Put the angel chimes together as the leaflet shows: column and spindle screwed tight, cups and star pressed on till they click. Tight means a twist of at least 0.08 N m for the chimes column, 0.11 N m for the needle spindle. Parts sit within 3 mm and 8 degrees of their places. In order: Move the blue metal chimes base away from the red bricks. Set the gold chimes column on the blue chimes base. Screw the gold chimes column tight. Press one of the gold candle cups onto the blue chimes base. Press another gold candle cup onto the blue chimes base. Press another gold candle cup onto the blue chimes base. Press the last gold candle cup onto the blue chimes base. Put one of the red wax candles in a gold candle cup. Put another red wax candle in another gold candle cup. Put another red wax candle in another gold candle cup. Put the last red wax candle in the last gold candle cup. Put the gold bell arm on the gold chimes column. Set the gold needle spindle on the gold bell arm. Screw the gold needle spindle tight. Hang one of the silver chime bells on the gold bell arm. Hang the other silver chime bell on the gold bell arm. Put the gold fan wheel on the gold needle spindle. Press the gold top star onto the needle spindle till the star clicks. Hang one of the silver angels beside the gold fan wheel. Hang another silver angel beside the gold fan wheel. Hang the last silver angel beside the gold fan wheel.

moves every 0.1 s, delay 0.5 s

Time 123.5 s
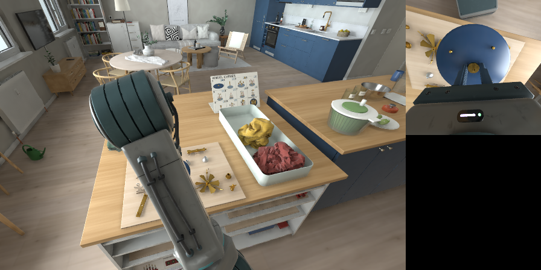C538 R461650378500600500416500446028e471536310 E462538

R500496499 B519498461
B516498468
B513499475
B509499483
R499496498 B505499489
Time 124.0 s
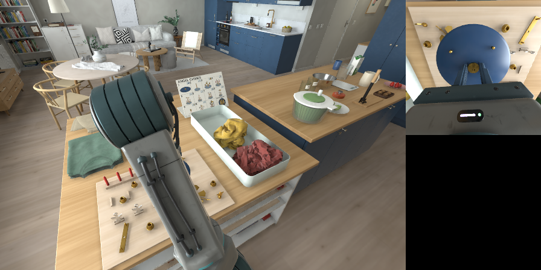C538 R461650378500600500416500446028e471536310 E462538

hold
R500496499
hold
hold
hold
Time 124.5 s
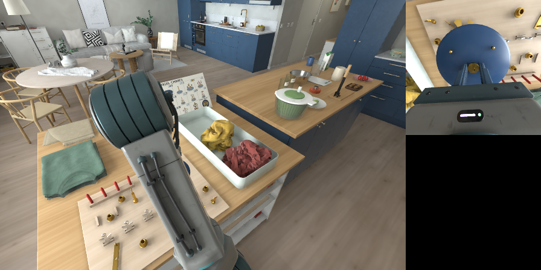C538 R461650378500600500416500446028e471536309 E462538

hold
hold
hold
hold
B500500500
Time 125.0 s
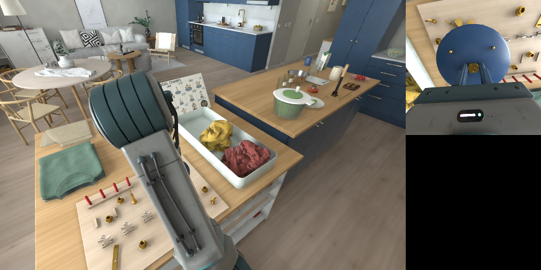C538 R460650378500600500416500446028e471536310 E462538

E509502
E533507
E567514
E601521
E624526
E631527
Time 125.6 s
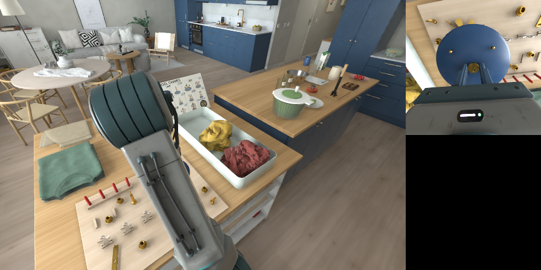C538 R460650378500600500416500446028e471536310 E462538

E622525
E596520
E560513
hold
hold
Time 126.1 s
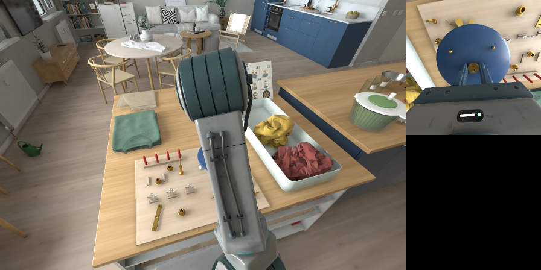C543 R524648380500600500401500485028e506534314 E486543

hold
hold
hold
hold
R497493500
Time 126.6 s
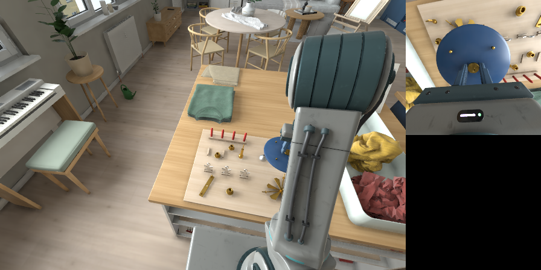C548 R581646358500600500403500526028e538533304 E510548

R492491502500499500500
R479492505500498500500
R466497509500497500500
R454504512500496500500
R449509514500496500500
R446512515500495500500
R446511515500495500500
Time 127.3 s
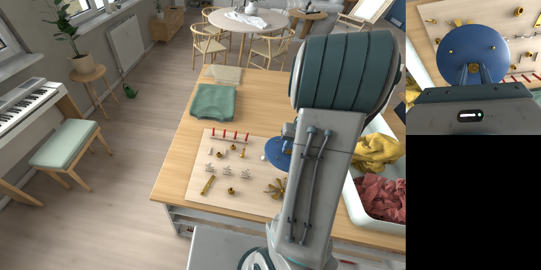C548 R580645358500600500403500525028e538532303 E510548

R446511515500495500500
R447511515500496501500e474510510
R447511515500495501500e473512511
R446511515501495500500e474513510
R446511514501495500500e475514509
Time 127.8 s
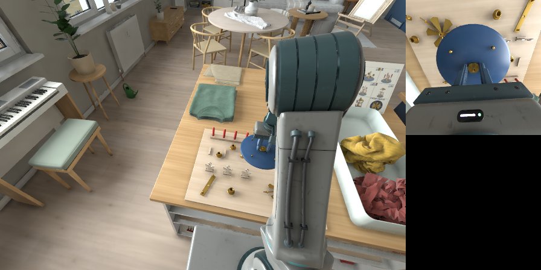C548 R555651365500600500402500518028e530533303 E510548

R446511514500496500500e475516510
R447511515500496500500
R447511515501495500500
R447511515501495500500
R447511515500495500500
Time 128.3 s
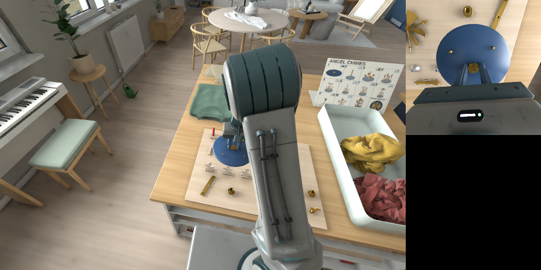C548 R527659373500600500401500510028e517539309 E510548

R447511515500495500500
R447511515500495501500
R447511515500496501500
R449512515501496500500e473531508
R458515512501496500500
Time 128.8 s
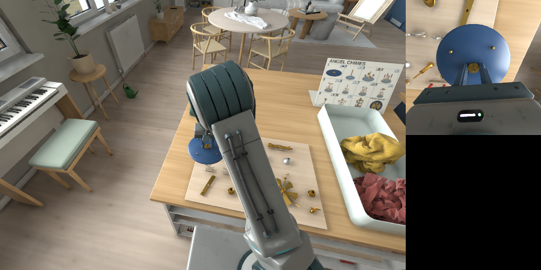C548 R499667381500600500400500502028e503548314 E510548

R469519508
R484522505
R495524503500499500500
R500519500
R501511499
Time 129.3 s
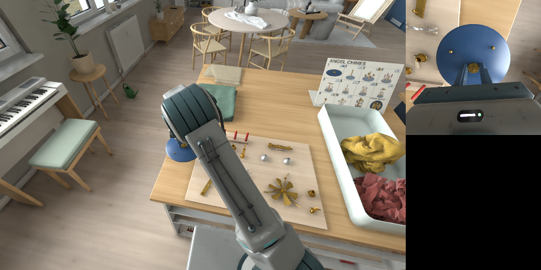C548 R471675389500600499400500494028e490563319 E510548

R501502499
hold
hold
R501495500
hold
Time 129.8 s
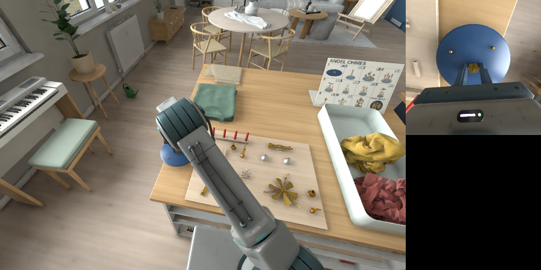C548 R464688390500600499400500491028e485575324 E510548

hold
hold
hold
R501495499
R501494499
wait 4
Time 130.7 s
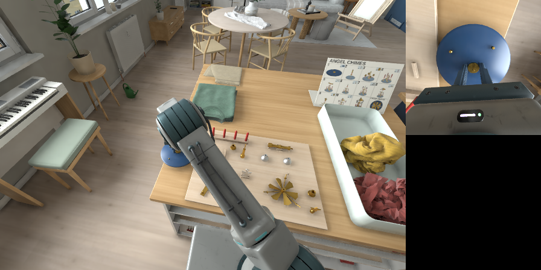C548 R465689391500600499400500492028e485576325 E510548

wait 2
R500497499
R501499498
R501501497
R501501498
R500501499
R500501500
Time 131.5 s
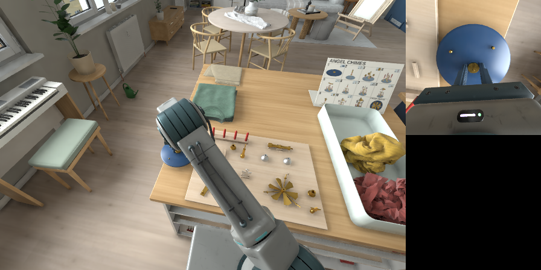C548 R465688391500600499400500492028e485575324 E510548

R500501500
R501501500
R501502499
R501502499
R500501499
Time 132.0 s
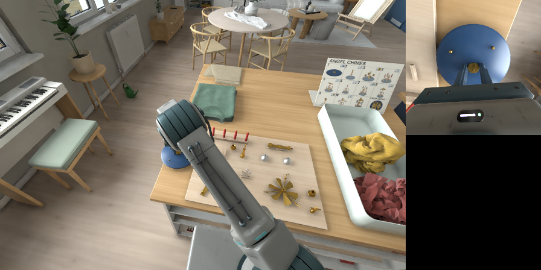C548 R465691390500600499400500491028e485576325 E510548

R500496499
hold
hold
hold
hold
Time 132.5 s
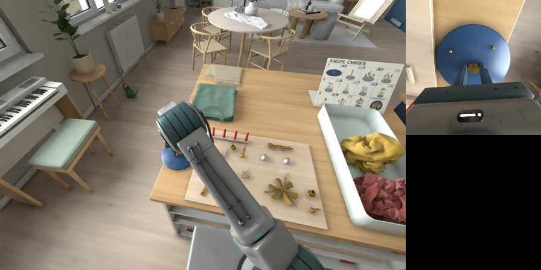C548 R465694390500600499400500492028e484578326 E510548

hold
R500497500
R500501500501500500517
R500502500
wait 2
R501500499
R501493499
R501484499
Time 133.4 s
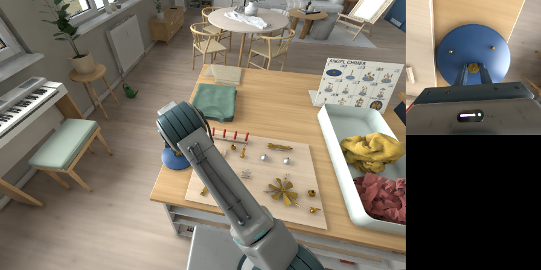C548 R465694390500600500400500491038e484578326 E510548

R500471500
R502464500499501500487
R509464499498503500500
R519471498497506500500
R531481496495511500500
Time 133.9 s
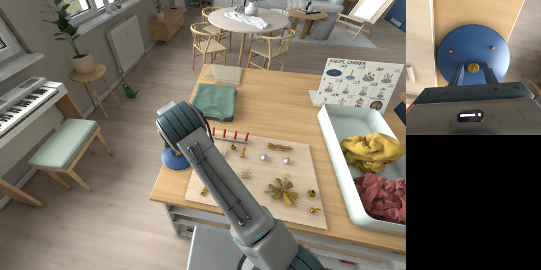C548 R465692390500600500400500492045e484578325 E510548

R541491495494515501500
R547497494493516501500
R549498493493517501500
R549498490492517501500e520493507
R549498487493517502500
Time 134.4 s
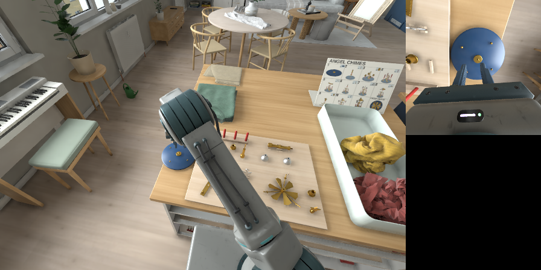C548 R470676390500600497400500498032e488567322 E510548

R548498485493517502500
R549498484493517503500
R548498483493517503500
R548498481493517503500
R548497479493517504500
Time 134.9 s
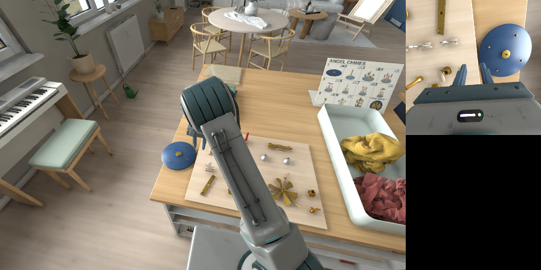C548 R494674386495599486404499527032e499562325 E510548

R548498477494517505500e529493503
R548498477494517505500
R547498478494517504500
R548498481495517505500
R548498482496517506500
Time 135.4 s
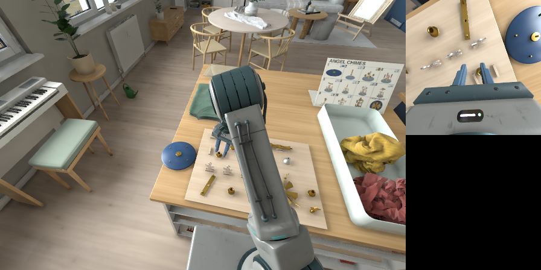C548 R519674376484596477417499556032e513557328 E510548

R548498483496517506500
R547498486496518506500
R547498491496517506500e534510507
R547498498496517507500
R547498506497517507500
